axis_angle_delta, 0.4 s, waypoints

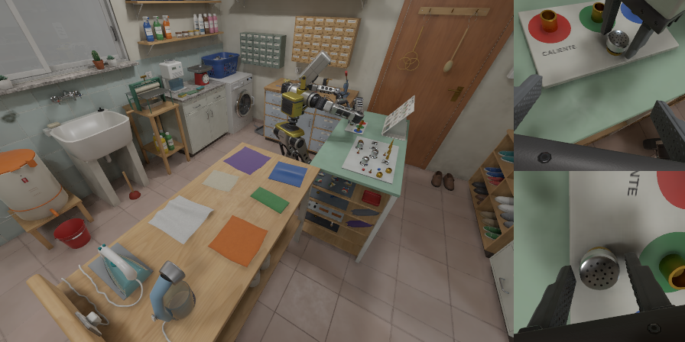R 474 -279 891, 1 0 -100, 66 -75 0, 51. L 519 -142 952, -11 -77 -63, -99 14 0, 110. Base. Camera -1332 -1322 1797, 44 64 -63, 83 -56 1

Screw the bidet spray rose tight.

right position: 0.0 -0.1 -0.1; rotation: -0.01 0.00 1.00 48.2
left position: 0.0 0.0 0.1; rotation: 0.41 -0.82 -0.40 0.4
base: 0.0 0.0 0.1
